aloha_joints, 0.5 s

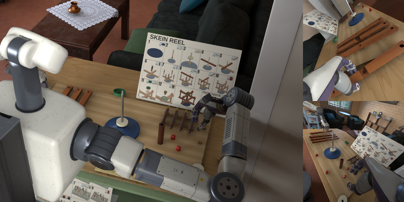R joints 22 77 -8 101 111 -79 -17, 456 -379 931, -21 27 -94, 79 62 0, 30, tips 14 24 125, 24 69 126, 7 69 125, -10 40 66, -22 39 59. L joints 66 67 -82 83 114 -58 -66, 522 374 742, -5 6 -100, -36 93 7, 27, tips 16 -23 124, 23 -65 124, 6 -66 124, -10 -40 65, -21 -39 59. Torso joints 591. Base. Camera -631 -614 1928, 72 28 -64, 40 -92 6
[1.150, 1.176, -1.439, 1.447, 1.994, -1.017, -1.148, 0.28, 0.016, -0.023, 0.124, 0.023, -0.065, 0.124, 0.006, -0.066, 0.124, -0.010, -0.040, 0.065, -0.021, -0.039, 0.059, 0.377, 1.336, -0.132, 1.756, 1.938, -1.371, -0.305, 0.31, 0.014, 0.024, 0.125, 0.024, 0.069, 0.126, 0.007, 0.069, 0.125, -0.010, 0.040, 0.066, -0.022, 0.039, 0.059, 0.591, 0.000, 0.000, 0.000]

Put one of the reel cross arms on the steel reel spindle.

[1.151, 1.176, -1.439, 1.447, 1.994, -1.018, -1.148, 0.10, 0.016, -0.033, 0.123, 0.023, -0.063, 0.124, 0.006, -0.060, 0.124, -0.010, -0.040, 0.065, -0.021, -0.039, 0.060, 0.377, 1.336, -0.132, 1.756, 1.937, -1.371, -0.305, 0.31, 0.015, 0.025, 0.125, 0.024, 0.070, 0.125, 0.007, 0.069, 0.125, -0.010, 0.040, 0.066, -0.021, 0.039, 0.060, 0.591, 0.000, 0.000, 0.000]
